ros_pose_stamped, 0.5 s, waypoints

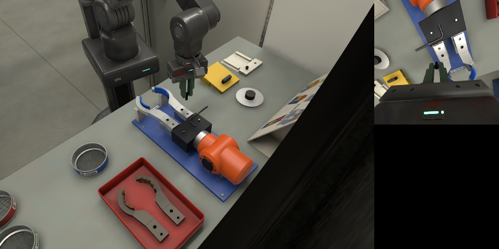R 522 51 143, -1 0 -100, -9 -100 0, 12. Base. Camera 1059 -277 723, -55 34 -76, 51 86 2
pose: {position: {x: 0.5223, y: 0.0507, z: 0.1434}, orientation: {x: 0.999, y: -0.045, z: -0.003, w: 0.000}}
gripper: {position: 0.0123}
base: {forward: 0.0000, left: 0.0000, turn_left: 0.000}

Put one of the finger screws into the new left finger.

pose: {position: {x: 0.5296, y: 0.0288, z: 0.1238}, orientation: {x: 1.000, y: -0.011, z: 0.001, w: 0.001}}
gripper: {position: 0.0094}
